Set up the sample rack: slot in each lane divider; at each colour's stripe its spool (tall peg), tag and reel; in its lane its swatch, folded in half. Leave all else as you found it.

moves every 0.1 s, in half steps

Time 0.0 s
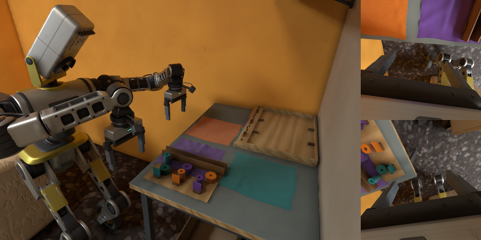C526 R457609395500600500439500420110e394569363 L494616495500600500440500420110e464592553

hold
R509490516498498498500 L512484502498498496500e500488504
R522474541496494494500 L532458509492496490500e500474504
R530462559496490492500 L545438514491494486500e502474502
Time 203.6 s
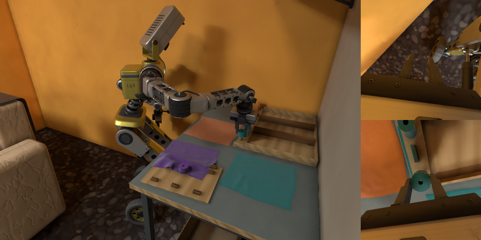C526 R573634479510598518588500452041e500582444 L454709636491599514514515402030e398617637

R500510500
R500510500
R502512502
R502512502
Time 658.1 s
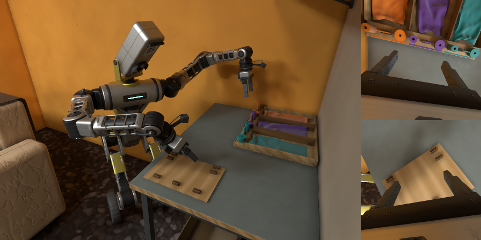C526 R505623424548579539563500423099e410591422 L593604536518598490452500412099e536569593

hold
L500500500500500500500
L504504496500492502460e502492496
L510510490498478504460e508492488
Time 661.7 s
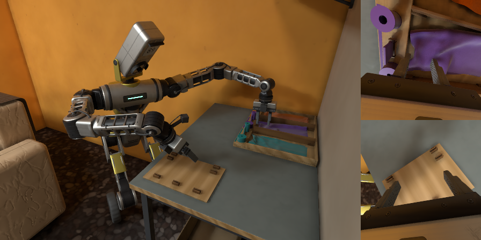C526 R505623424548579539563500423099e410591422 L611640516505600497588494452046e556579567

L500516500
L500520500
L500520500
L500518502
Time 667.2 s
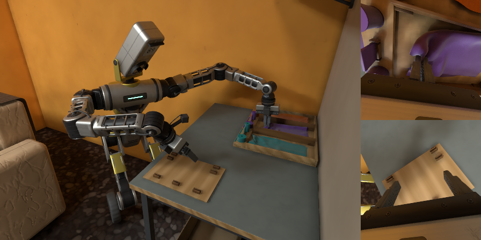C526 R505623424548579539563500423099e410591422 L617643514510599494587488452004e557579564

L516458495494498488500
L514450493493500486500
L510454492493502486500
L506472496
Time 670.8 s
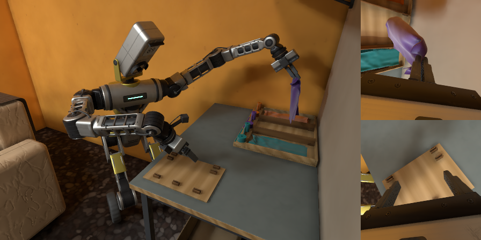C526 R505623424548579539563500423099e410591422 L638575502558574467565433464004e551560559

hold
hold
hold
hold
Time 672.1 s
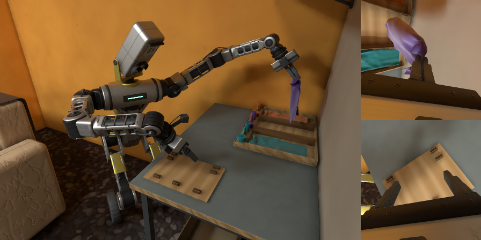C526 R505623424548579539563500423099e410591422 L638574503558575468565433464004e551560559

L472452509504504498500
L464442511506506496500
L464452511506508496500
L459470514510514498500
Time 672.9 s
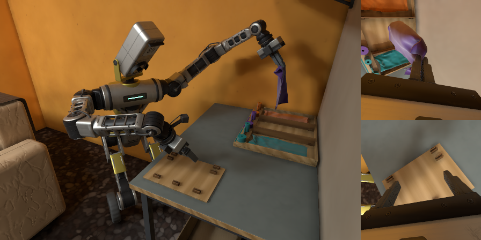C526 R505623424547579539563500423099e410591422 L619562510554578469552440439004e545556569

L451496522520522499500
L453494526518522501500
L453494528518522501500
L455498526518522501500
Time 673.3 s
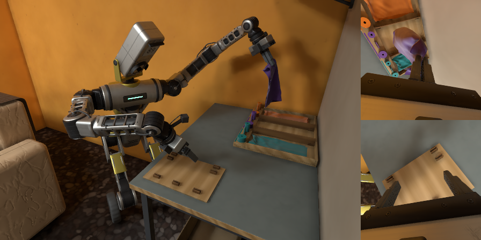C526 R505623424548579539563500423099e410591422 L609561515550582472540449424004e542557575

L459504524518522501500
L461506524516522501500
L461506524516522503500
L459504524516522503500
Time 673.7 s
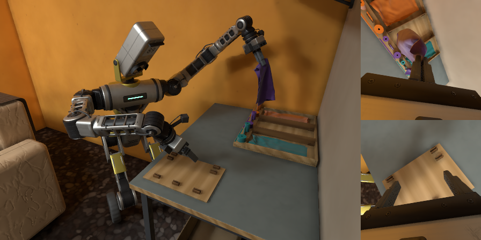C526 R505623424548579539563500423099e410591422 L600562520545586474527459413004e541559579

L457506524516524503500
L459506524516524501500e487504521
L463508523516522501500e479492521
L463504523516522503500e475486521
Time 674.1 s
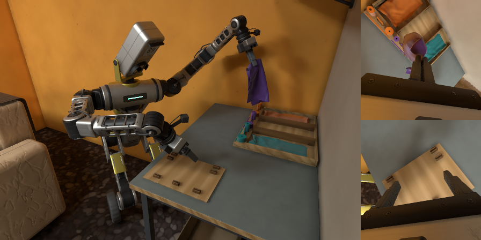C526 R505623424548579539563500423099e410591422 L591563525540589477512470405004e539560584

L461502522516522503500e473486521
L461502522516522501500e469486521
L461506524516524501500e467486523
L461518528514526505500e465492529
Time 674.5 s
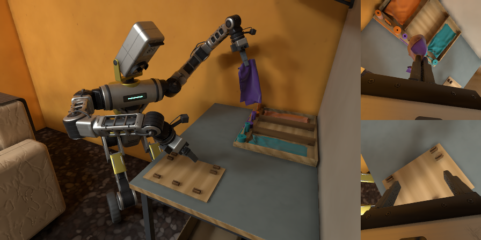C526 R505623424548579539563500423099e410591422 L583564530535592481495481402004e532557588

L463530535514526507500e461498532
L464536539514526507500e465506533
L464538537514526507500e477518531
L463540535514526507500
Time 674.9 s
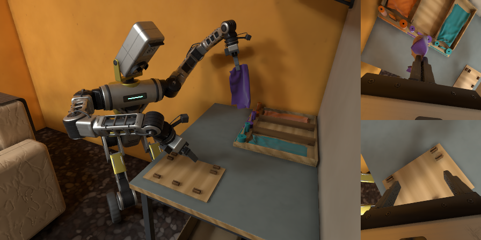C526 R505623424548579539563500423099e410591422 L575572538528595484476490403004e525559596

L461542534514526507500
L461540534514526505500e471516529
L463534533514524505500e463504525
L477520521508514504500e477502513
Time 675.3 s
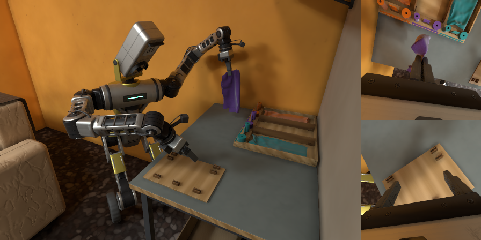C526 R505623424548579539563500423099e410591422 L567580545522597488459498409004e520563602

hold
L500500500
L498498500502500500500
hold
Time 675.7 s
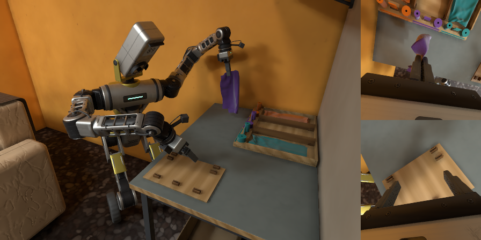C526 R505623424548579539563500423099e410591422 L566580545521597489459499409004e519564602

hold
hold
hold
hold
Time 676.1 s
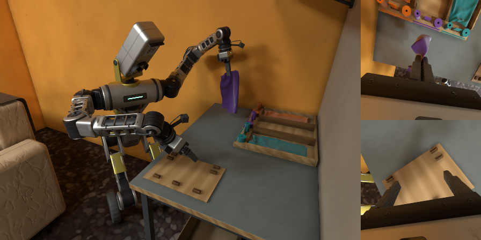C526 R505623424548579539563500423099e410591422 L566580546521597489459499409004e519563602

hold
hold
hold
hold
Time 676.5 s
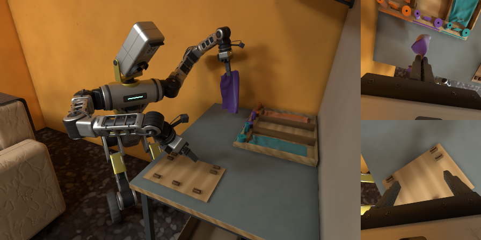C526 R505623424548579539563500423099e410591422 L566580545521597489459499409004e519563602

hold
hold
hold
hold
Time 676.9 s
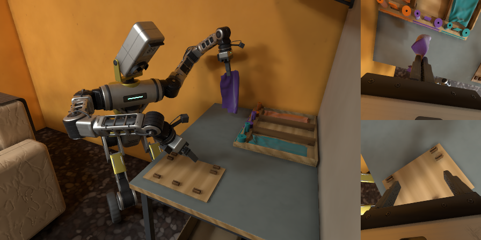C526 R505623424548579539563500423099e410591422 L566580545521597489459499409004e519563602

hold
hold
hold
hold
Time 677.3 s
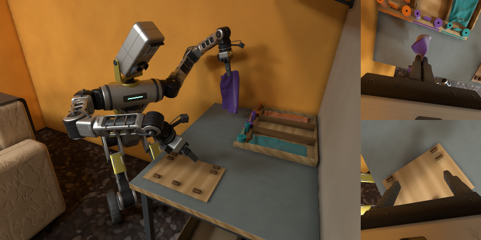C526 R505623424548579539563500423099e410591422 L566580545521597489459499409004e519563602

L487498477500502500500
L472496455
L464498445
L464500445
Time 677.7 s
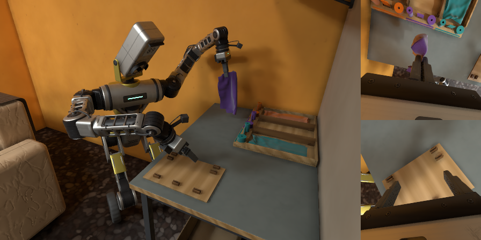C526 R505623424548579539563500423099e410591422 L561580536521597489458499409004e520560600

L468502447500502502500
L468500447
L468502447500502500500
L466502449500502500500
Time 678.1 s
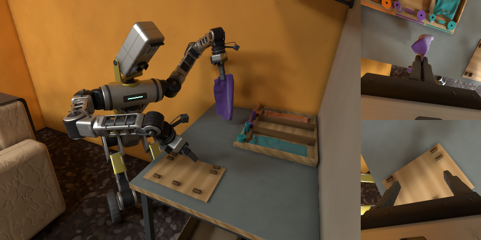C526 R505623424548579539563500423099e410591422 L554580525520597490457500410004e522555595

L468502449
L468500449500502502500
L468500449e517478467
L468500449500502500500e521482465
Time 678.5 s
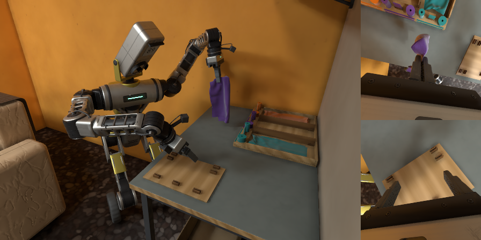C526 R505623424548579539563500423099e410591422 L547580514520598490456500410004e524549588

L470502447500504500500e520480461
L470504447e522482457
L470504447500502502500e522484455
L470506447500502504500e522486453
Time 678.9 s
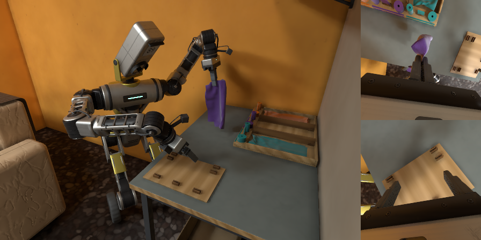C526 R505623424547579539563500423099e410591422 L540581502519598490454500411004e528545579

L470504449e518484453
L470504451500502502500e520488451
L470502449502502502500e522492445
L470502445502502502500e522494441
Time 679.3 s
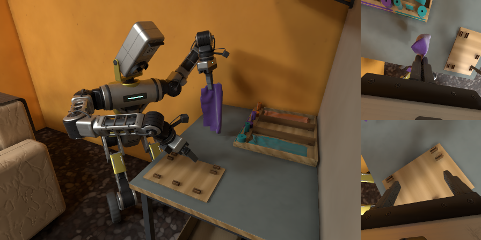C526 R505623424547579539563500423099e410591422 L534582491517598492454501411004e533542568

L470502447500502502500e514490443
L470504451500502502500e492478454
L474510461500502502500e481476465
L477514469
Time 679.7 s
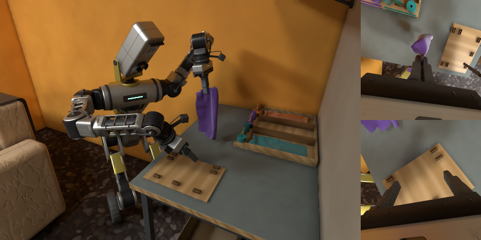C526 R505623424548579539563500423099e410591422 L528583481516598492453501412004e532538557

L483518471500500502500
L485520471
L495524484500502504500
L502526498
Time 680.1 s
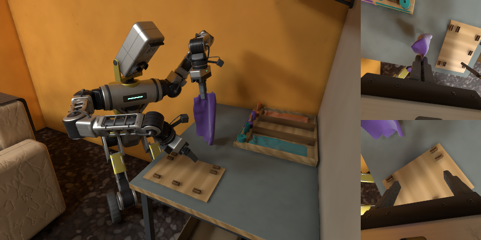C526 R505623424548579539563500423099e410591422 L526588477514599492452500412004e531536552

L508528506498500504500
L508528508498500504500
L511528516498500504500
L515526525498500504500
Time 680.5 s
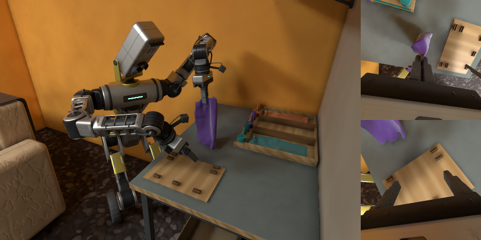C526 R505623424548579539563500423099e410591422 L528594479512599491452497412004e535539555

L517524527498502504500
L519524527498502504500
L521524527498500504500
L521522529498500504500
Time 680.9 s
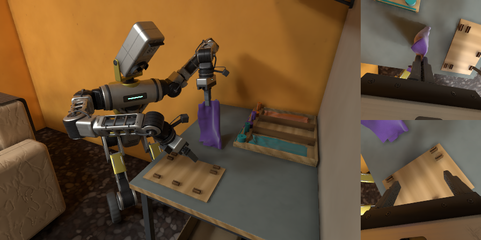C526 R505623424548579539563500423099e410591422 L532599485508599488452494413004e540546562

L523522531
L523522531500500502500
L523524531498500502500
L525524531498500502500
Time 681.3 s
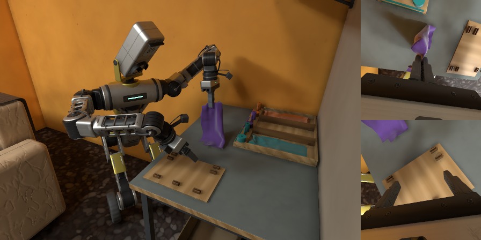C526 R505623424548579539563500423099e410591422 L537604492507599487452492413004e544555569

L523526533500500502500
L521530533500500504500
L521532531
L523530531500500502500
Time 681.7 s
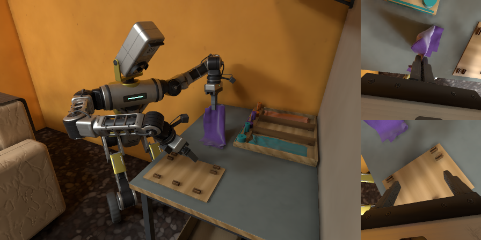C526 R505623424548579539563500423099e410591422 L542611499504599486452490413004e549569576

L523528531500500502500e515576523
L521528531500502502500e497544530
L519528531500502502500
L519526531500500502500
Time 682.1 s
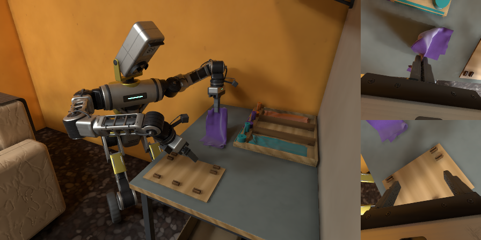C526 R505623424548579539563500423099e410591422 L546617505502599485451488413004e548578583

L513518521
hold
hold
hold
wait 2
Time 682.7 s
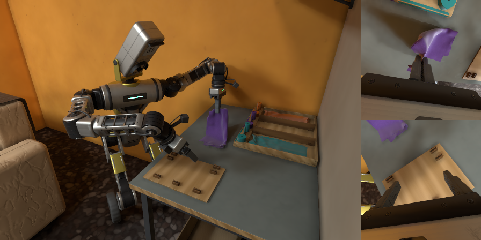C526 R505623424548579539563500423099e410591422 L547618507502599486452488413004e545576586

L508512510500500502500
L517526521
L521530527502500502500
L519530527502500502500
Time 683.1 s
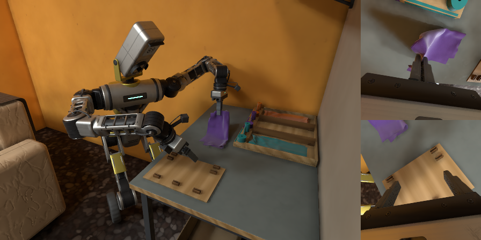C526 R505623424548579539563500423099e410591422 L550624511500599487452488413004e541574590

L517530527
L517530527500500502500
L517530527502500502500
L519532527
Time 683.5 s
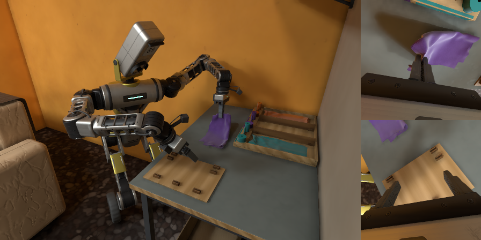C526 R505623424548579539563500423099e410591422 L554630517499599487452488413004e537572594

L517530527502500502500
L517528525502500502500
L517528521504500502500
L517530521
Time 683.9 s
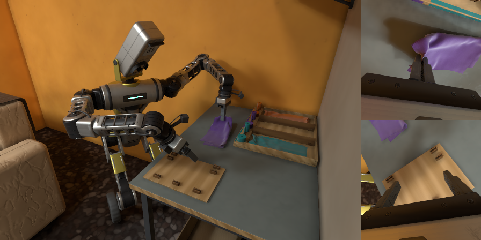C526 R505623424548579539563500423099e410591422 L558637522497599489452489413004e535571595

L517530521504500502500
L517528521
L517528521504500502500
L513526521506500500500
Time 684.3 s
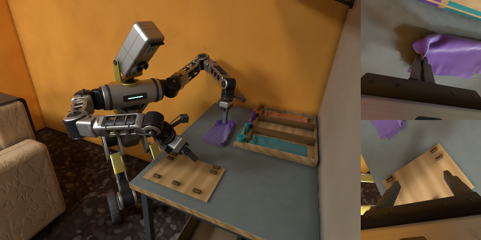C526 R505623424548579539563500423099e410591422 L562643527495600491452490413004e535571595

L508516512504500500500
hold
hold
hold
L500500500500500500514
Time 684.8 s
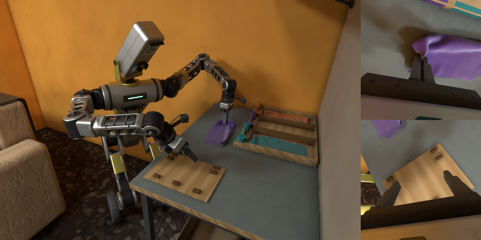C526 R505623424548579539563500423099e410591422 L562644528495600493453491412004e535571595

L502502500
L504502506
L506500512
L507498514
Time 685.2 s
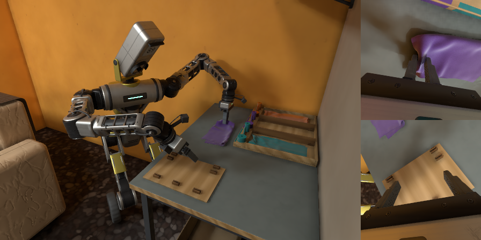C526 R505623424548579539563500423099e410591422 L563644530495600493453491412018e534571595

L507500514
L511498516
L513496519
L515494523
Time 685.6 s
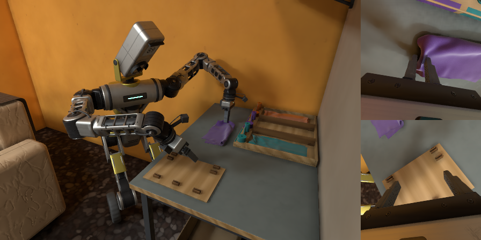C526 R505623424548579539563500423099e410591422 L565644533495600492453491412018e532570597

L513492523
L509472516498500496500
L502452504498500494500
L487452481500500492500
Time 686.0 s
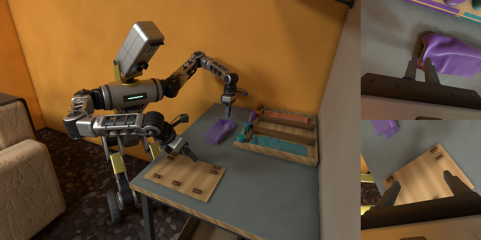C526 R505623424548579539563500423099e410591422 L567637535499600492452492412018e528568599

L475464465502500490500
L470470457502500490500
L470468455504500492500e519502485
L468468455504500492500e525504481
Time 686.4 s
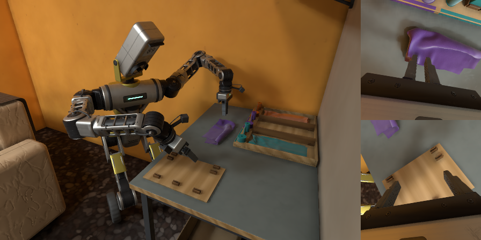C526 R505623424547579539563500423099e410591422 L560630526506600494452498412018e530567597

L470472459502500492500e525504481
L481484477
L494496492500500498500
hold
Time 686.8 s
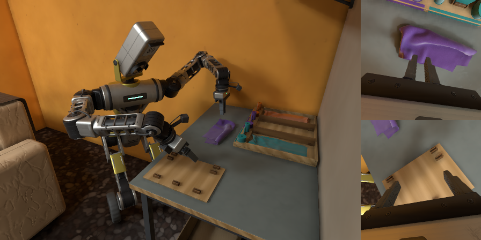C526 R505623424547579539563500423099e410591422 L557627522509599495452500412018e534567594

L500500500500500500500
L496500498500500502540
L485506483502502504540
L471512469504504506540
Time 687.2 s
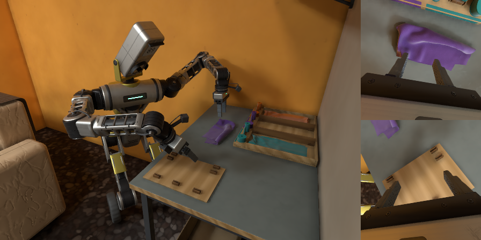C526 R505623424548579539563500423099e410591422 L555627519507600496451500413066e535568593

L465514463506506508533
L465512463506506508500
L467512463504506508500
L469512467504506508500
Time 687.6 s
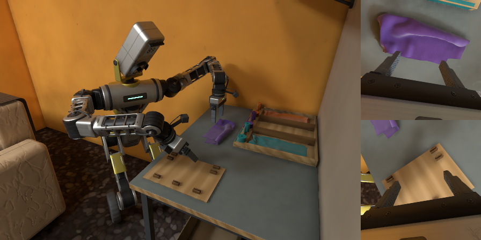C526 R505623424548579539563500423099e410591422 L548630511501600500447500415090e545573585

L481508479
hold
hold
hold
L498514498500502500500
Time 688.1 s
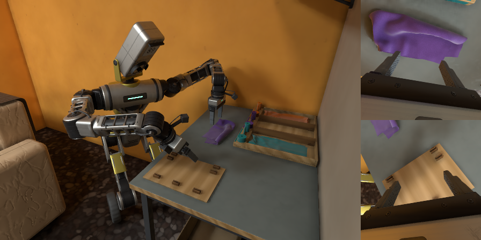C526 R505623424548579539563500423099e410591422 L546631510500600500447500415090e548577582

L496530498
L494538500500502500500
L494538500
L496538500500502500500
